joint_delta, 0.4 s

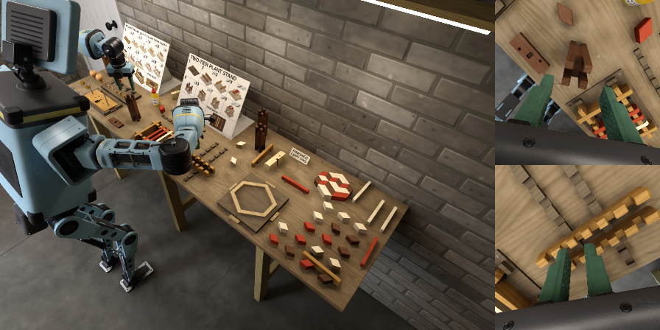R joints 112 61 -99 107 -90 83 -111, 460 -331 111, 0 0 -100, -39 -92 0, 17. L joints 119 37 -93 106 -81 91 -72, 459 153 201, 0 0 -100, 63 -77 0, 52. Torso joints 468. Base. Camera -152 -1156 1076, 51 44 -74, 65 -76 0

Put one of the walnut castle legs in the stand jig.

L489501495506489491504500 B500500500
